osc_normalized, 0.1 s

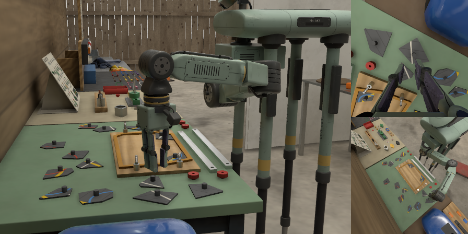R 544 473 86, -1 -1 -100, 90 43 -1, 26. Base. Camera 691 1445 428, -19 -96 -22, -98 20 0

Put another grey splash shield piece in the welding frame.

[0.011, 0.011, -0.040, 0.004, 0.004, 0.017, 0.57, 0.000, 0.000, 0.000]
